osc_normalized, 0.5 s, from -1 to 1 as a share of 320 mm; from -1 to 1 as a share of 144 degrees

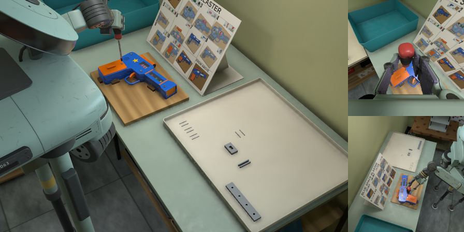R 543 351 245, 55 56 -62, 72 -69 1, 32. Base. Camera -41 -734 1004, 43 56 -71, 78 -62 -3

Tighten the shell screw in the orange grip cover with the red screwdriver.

[0.000, 0.001, -0.030, -0.002, 0.002, -0.004, 1.00, 0.000, 0.000, 0.000]
